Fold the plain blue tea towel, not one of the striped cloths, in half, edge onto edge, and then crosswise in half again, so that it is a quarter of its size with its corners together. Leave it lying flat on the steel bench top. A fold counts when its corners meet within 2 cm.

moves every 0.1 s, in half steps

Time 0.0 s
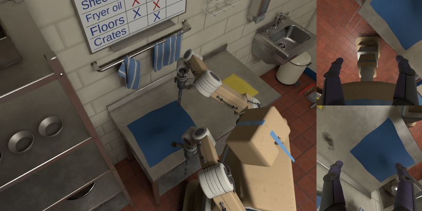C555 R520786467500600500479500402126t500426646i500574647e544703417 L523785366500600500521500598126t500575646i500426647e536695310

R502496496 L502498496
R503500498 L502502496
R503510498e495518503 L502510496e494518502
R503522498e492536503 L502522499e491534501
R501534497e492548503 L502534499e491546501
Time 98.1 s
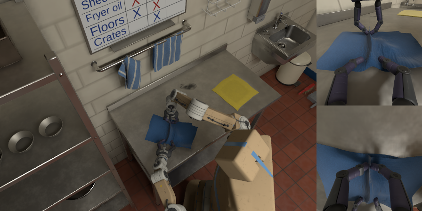C555 R506851456500600500598500480000t500492642i500509641e537753417 L498852422519541589598500480034t500530646i500480647e507816308

Li500506500
Ri500473485 Li500506500
Rt500520489 Li500506500
Li500508499
Li500508499
Li500508499
Li500508499
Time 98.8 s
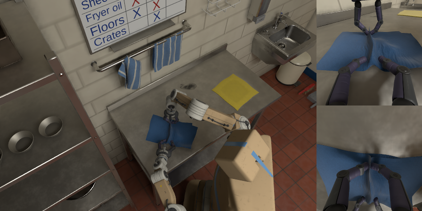C555 R506851456500600500598500480000t500493643i500509642e537752417 L498852422518541589598500480027t500531647i500487648e507816308

Li500508499
Li500508499
Li500508499
Li500508499
Lt500498499i500504498
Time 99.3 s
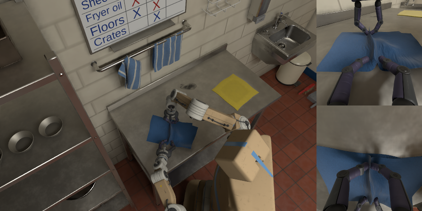C555 R506851456500600500598500480000t500493643i500509642e537752417 L498852422518541589598500480021t500531647i500494648e507816308

Lt500486496i500518490
Lt500476492i500530480
L502504496t500471488i500536473
Lt500477490i500528478
Li500528479
hold
Li500529478
hold
hold
Lt500477490
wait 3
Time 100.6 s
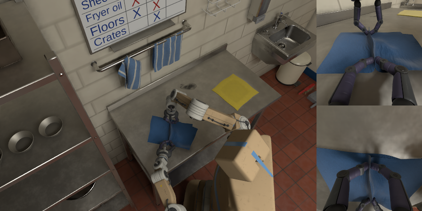C555 R506851456500600500598500480000t500493643i500509642e537752417 L498852422519541589598500480000t500521644i500505643e507817308

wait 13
Rt500514494i500479491 L499502496t500483494i500522485
Rt500484508i500510507 Lt500509506i500486507
Rt500446508i500550509e492512496 L498502497t500542506i500440510
Rt500437504i500563503 L498502497t500553501i500429506
R503510498t500434495i500566494 L499506498t500550493i500425491
Rt500448484i500557485 Lt500534488i500442481
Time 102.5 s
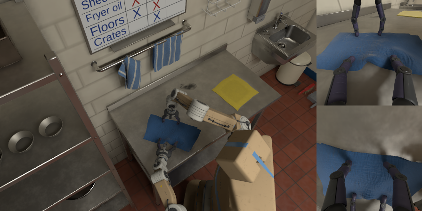C555 R506849456500600500598500480103t500436650i500555651e537753416 L498851421519541589598500479107t500569648i500446653e507816308

R504514499500500500500t500470484i500542482 L496506501t500520490i500455479
Ri500525485 Lt500511493i500471483
Rt500506504i500500499 Lt500504497i500501500
Rt500516509i500484509 L502498496t500499500i500518510
R503496498t500516509i500481511 Lt500495502i500521512
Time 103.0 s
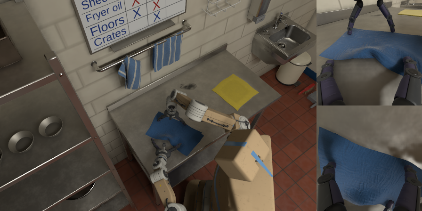C555 R506852456500600500598500480126t500416641i500589639e536753416 L497852422519542589598500480126t500589638i500412639e507816308

Ri500486508 Lt500492504
R503498498t500507503i500491504 L499498498t500491505
Rt500507503i500492503 Lt500491505i500504502
Rt500506503i500492503 L499500498t500491505i500503501
R503502498t500505502i500492503 L499500498t500491505i500503501
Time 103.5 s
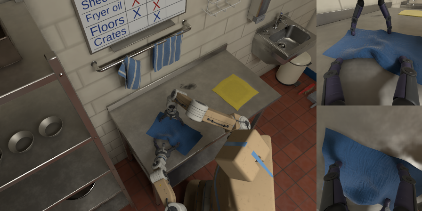C555 R507851456500600500598500480126t500425646i500577645e537753415 L497852422519542589598500479126t500580643i500425646e507815309

Rt500505502 L499500498t500491504
Ri500493503 Lt500492504
Ri500493503 L499502498499500503500i500499500
Ri500492503 L497502499t500495502i500499500
R503504498
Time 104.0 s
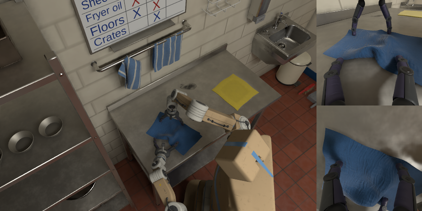C555 R507851456500600500598500480126t500426646i500575646e537753415 L496852422519542589598499479126t500574647i500426647e508815310

L498502497
L498502497
R503504498
Lt500497501
hold
Ri500493503
Lt500498500
hold
R502502499t500503501 L501500497
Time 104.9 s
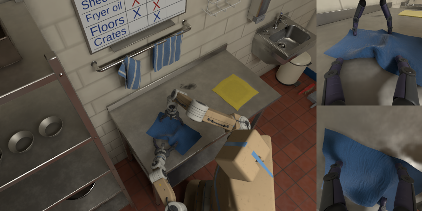C555 R507851456500600500598500480126t500426646i500574647e537753415 L496852422519542589598499479126t500574646i500426647e508815310

R503494498i500493502 L503492498
R503482498 L505480497
R501468497 L507464496t500499501
R501456497t500498499i500502499 L511454495t500502500
R503454498i500505498 L514454496
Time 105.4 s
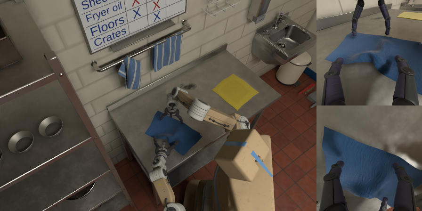C555 R507844456500600500598500480125t500427647i500569648e539750415 L497845422519542589598500479126t500573647i500426647e506813308

R503458498t500497499i500506498 L513460494t500502499
R502474496 L508474494e493484497
hold
R502498499
hold
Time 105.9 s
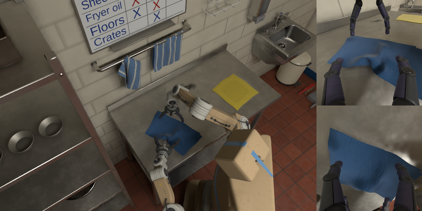C555 R507840456500600500598500480126t500425646i500574647e541747414 L498841422519542589598500479126t500574646i500426647e505810307

R499498496t500506500i500494500 L505498497500502500500t500495500i500506500
R483496489499498506500t500513500i500488500 L515498490500508500500t500487500i500512500
R464496486495498511500t500512500i500489500 L525498483500516500500t500488500i500511500
R455496482493498514500t500510500i500489500 L529500478500520500500t500490500i500510500
R453496480493500514500t500506500i500489500e491514516 L529500478500520500500t500494500i500511500
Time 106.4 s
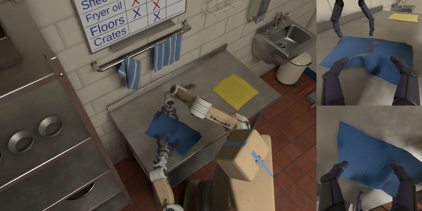C555 R499840454493600496598507481102t500440646i500559647e540748416 L503842419528542586595500469102t500560646i500440647e504810306

R453496480494500513500t500505500i500489500e486520512 L531500477500520500500t500495500i500511500
R453496480494498513500t500505500i500489500e485522510 L531500477500520500500t500495500i500510500
R456496481493498514500t500506500i500489500e483524511 L530500480500520500500t500494500i500511500
R457496483493498514500t500507500i500489500e483524511 L532502479500522500500t500493500i500511500
R456498481493498514500t500508500i500496500e486522512 L532500479502522499500t500492500i500510500
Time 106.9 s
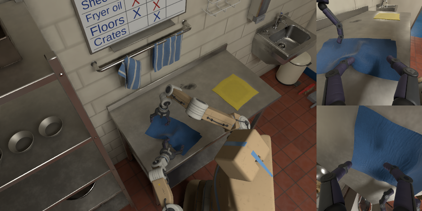C555 R486839449481598491597517481076t500450646i500542647e537753418 L511842413544542579587501451076t500550646i500457647e504808306

R455498482493498514500t500508500i500495500e488522515 L532500479500520500500t500492500i500504500
R455496482494500513500t500508500e488522515 L532500479500520500500t500492500i500503500
R455496482494500513500t500503500i500499500e487524513 L530500480500520500500t500493500
R453496480494498516500t500504499i500488498e488522515 L528502481500518500500t500498499i500512498
R456496481493498514500t500504500i500499500e490524514 L525502483500516500500t500497500i500501500
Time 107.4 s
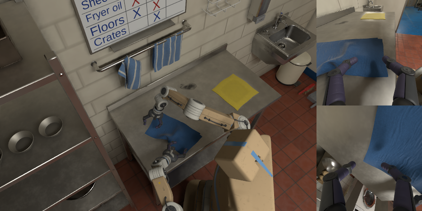C555 R472839445469594485594528481059t500459646i500535646e534757420 L518843409557542571578501437058t500541646i500466646e504806307

R463498484494498513500t500508499i500489498e487526513 L520504487500512500500
R467502486495500511500t500502500i500504500 L515508490499508498500
R476508489496500508500 L507510493i500498500
R487512492499500506500i500506501 L504512495500502500500
R495514496 L503512498
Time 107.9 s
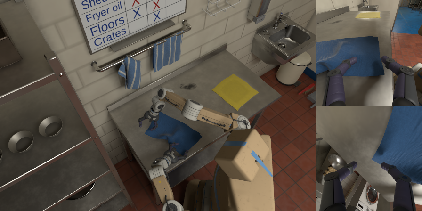C555 R465842442463591482592534481059t500462646i500537646e532762422 L520846407561542567574500433060t500538646i500462647e505806309

R501516497 L503510498
R502510496 L502506496
hold
hold
hold
R507504500498500501500 L498502501
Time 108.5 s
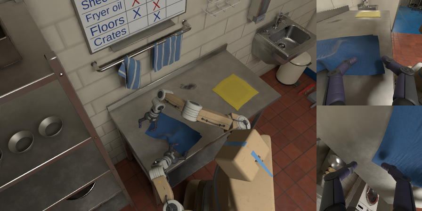C555 R465844442463591482592534481059t500462646i500538647e532763422 L520848407561542567574500433060t500538646i500462647e505807309

R510510501 L492508506
R509510499 L492510506
R505510497 L495510503
R503510498 L499512498
R503508498 L502512496
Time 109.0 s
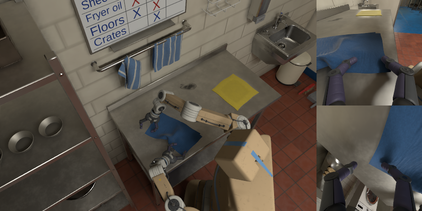C555 R466847443462591481592534481059t500462646i500537647e531765422 L518851409561542567574500433060t500538646i500462647e507806313

R503504498 L503506498
Ri500502500
Lt500501500
Ri500503501
R499502498i500504501 L505504497499498503500
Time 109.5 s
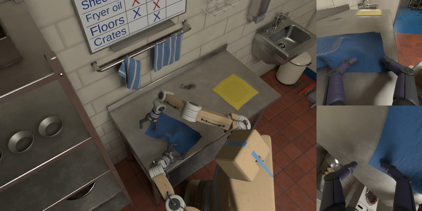C555 R466848442463591481592534480058t500462646i500536646e531765422 L518852409561542567574500433059t500538646i500462647e508806314

R492504498501500502500 L511504495499490503500t500501500
R483504497 L517504496500480500500
R478506493i500505501e492528506 L517504496501476502500
R477506491i500505502 L518504498499476503500t500502500
R481506489501500502500i500506502 L517504501499476503500
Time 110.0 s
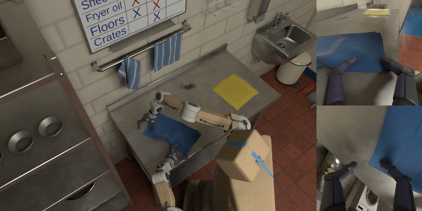C555 R462848442463591481592534481058t500462646i500536645e530768424 L521852409550542576584500445059t500538646i500462647e505816303

R481506486 L516504506500474500500i500500499
R484506479i500506502e492522496 L514504507500476500500t500502501e506530477
R486508478e492522491 L512504511501478502500t500502501
R487508477i500507502e493518493 L508502512501478502500i500501500
R487508477i500508502 L507502514498478501500
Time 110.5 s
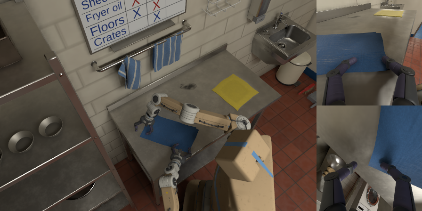C555 R458848438463591482592534481057t500462646i500535646e529771423 L524852412533542585593500464061t500540646i500462646e506824297

R488508474i500509502 L507504514498480501500
R491506475i500510502 L507504514501480502500
R494506484 L504504509i500500501
R497508492i500511502 L502502503499494503500t500499500
hold
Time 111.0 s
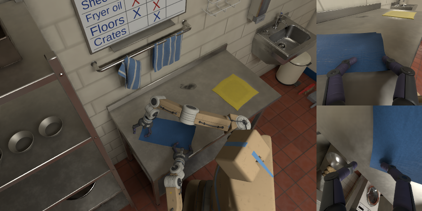C555 R455848434463591482592534481058t500462646i500536646e528772422 L524852415522542588597500476061t500540646i500462647e508827298

Ri500511502
R502504496t500506500i500499502 L501500497
R507486503t500512500i500489501 L499488498
R515466512t500512500i500488500 L494472499
R532454522502502499500t500503499i500494498 L494462502t500499500
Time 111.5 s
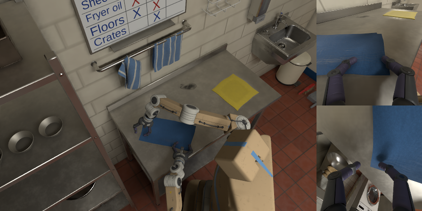C555 R456845435463591482592534481040t500472646i500528647e529770421 L523849415521542588597500476061t500539646i500462647e508826298

R548458528503502493500t500512497i500481494 L494466499
R565472541504500488500t500504500i500494499 L490472499
R574488547503500483500t500511497i500484495 L486478500
R582496551504502481500t500497502i500506503e510482519 L481482503
R589502554504502481500e516474521 L479486504
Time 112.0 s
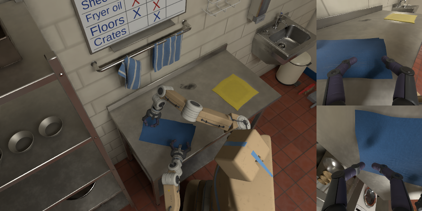C555 R473839446472595485595525480016t500482644i500514643e532762422 L520843416521542588597500476060t500538646i500462647e506822299

R593504549504502481500t500495502e515474516 L474490505
R591502540504502481500i500504501e513478513 L472492504
R596502530502502482500e512478504 L469496504
R598504517500500486500e513476498 L472496504
R602504505498500487500e515474490 L472496504
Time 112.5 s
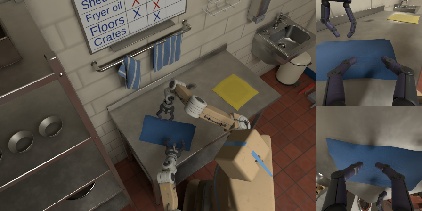C555 R498841456486598486597511479030t500477646i500523647e536754422 L512842418522542588597500476060t500538646i500462647e505818302

R605504495497500488500e512480485 L472496504
R602504490496500491500e513480487 L470496505
R598506488496498491500e513480491 L469494504
R591510485497498492500e509488492 L472496504
R579514486498500494500 L472496504
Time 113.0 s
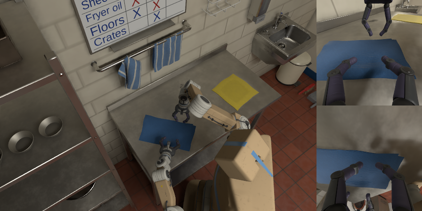C555 R524843454493598483598503479030t500477646i500523647e540748418 L504841420522542588597500476060t500538646i500462647e505814305

R569516485499500496500 L472496504
R564520484 L470496505
R560520482 L472494504
R556520482 L473494503
R534510490 L484496501
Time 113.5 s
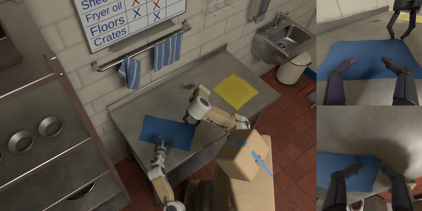C555 R540849450494598483598502479030t500477646i500523647e539750417 L496841422522542588597500476060t500538646i500462647e506809310

R514502496
hold
hold
R509498499501500497500
R513502501499498496500
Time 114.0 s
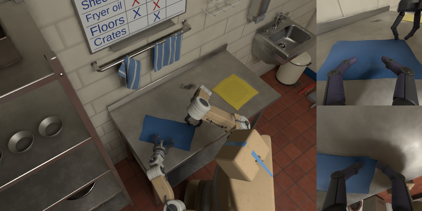C555 R542850450496598483598500479030t500477646i500523647e539750417 L495841422521542588597500476060t500538646i500462647e506808311

R510506501501498497500
R504508499
R503506498
hold
hold
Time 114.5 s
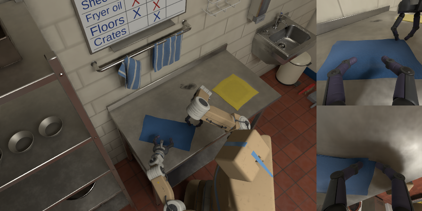C555 R543850450496598483598500480030t500477645i500523647e538751418 L495841422521542588597500476060t500538646i500462647e506808311

R503496498
R503490498t500499501
R496490498
R489494498
R492504498
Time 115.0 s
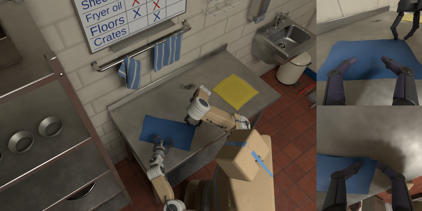C555 R541850450497598483598499480031t500476646i500523647e538751417 L495841422521542588597500476060t500538646i500462647e506808311

R499510498
hold
R503504498
hold
hold
R503504498501500502500
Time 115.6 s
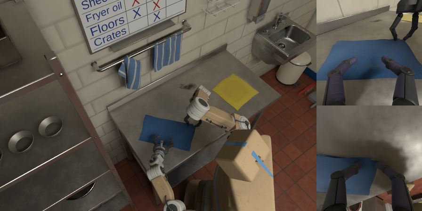C555 R541850451496598483598501480030t500477646i500523647e538751417 L495841422521542588597500476060t500538646i500462647e506808311

hold
R504504499501492502500
R504504502500482500500
R502504503500476500500
R502504503500476500500
